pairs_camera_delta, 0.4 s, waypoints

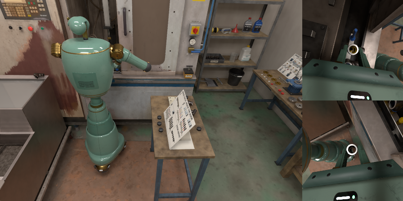R -409 -305 1918, -56 60 57, 18 -59 79, 32. L -479 -480 2116, 51 66 56, 7 61 -79, 31. Base. Camera 1991, 3 -80 -61

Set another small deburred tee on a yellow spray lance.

R: position x=+0 y=-1 z=-1 rotation rx=+0.6 ry=-0.3 rz=+0.0 grip=-32 | L: position x=+0 y=+8 z=+6 rotation rx=+0.0 ry=+0.1 rz=-0.1 grip=-31 | base forward=+0 left=+0 turn_left=+0.0
